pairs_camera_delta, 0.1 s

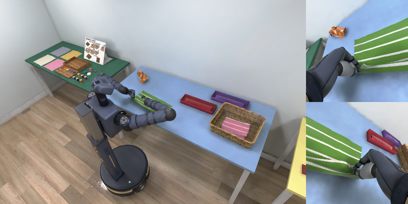R 42 76 1776, 6 69 72, 78 -48 40, 0, tips 14 39 125, 17 53 126, 7 44 67, -10 42 60, -21 41 54. L -201 -40 1940, 15 73 67, -37 67 -64, 0, tips 10 -42 124, 17 -52 126, 7 -45 62, -10 -43 56, -22 -42 51. Base. Camera 1336, -10 -72 -69

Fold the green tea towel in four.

R: position x=+0 y=-17 z=-11 rotation rx=-0.1 ry=+0.0 rz=+0.0 thumb thumb_x=+1 thumb_y=+8 thumb_z=-2 index index_x=+1 index_y=-8 index_z=-2 middle middle_x=+0 middle_y=+0 middle_z=-1 ring ring_x=+0 ring_y=+0 ring_z=-1 little little_x=+0 little_y=+0 little_z=-1 | L: position x=-2 y=-13 z=-10 rotation rx=+0.0 ry=-0.1 rz=+0.1 thumb thumb_x=+6 thumb_y=-13 thumb_z=-4 index index_x=+2 index_y=+13 index_z=-4 middle middle_x=+0 middle_y=+0 middle_z=+1 ring ring_x=+0 ring_y=+0 ring_z=+0 little little_x=+0 little_y=+0 little_z=+0 | base forward=+0 left=+0 turn_left=+0.0
